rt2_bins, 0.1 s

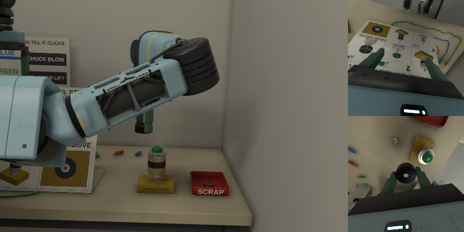R 437 -430 1066, 0 0 -100, -87 -49 -1, 50. L 360 -65 1196, 0 0 -100, 0 100 0, 110. Base. Camera -581 -514 1289, 98 0 -18, 0 -100 4

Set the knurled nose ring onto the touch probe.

0 118 120 128 128 129 170 162 128 128 128 128 128 128 0 128 128 128
